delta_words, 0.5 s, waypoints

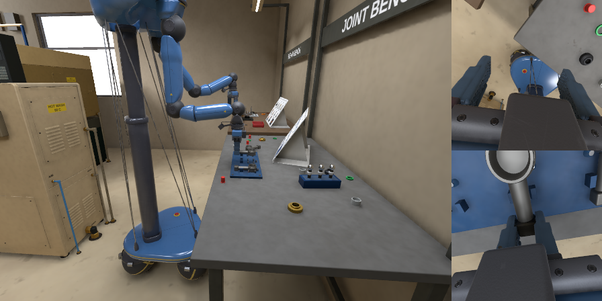R 60 353 1052, 0 100 -1, -9 -1 -100, 24. L 54 192 1688, 0 100 0, 42 0 -91, 94. Base. Camera 424, 0 31 95, 100 0 0

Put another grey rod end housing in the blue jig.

R down 10 tipaway 0 close 24 L right 1 B500500500
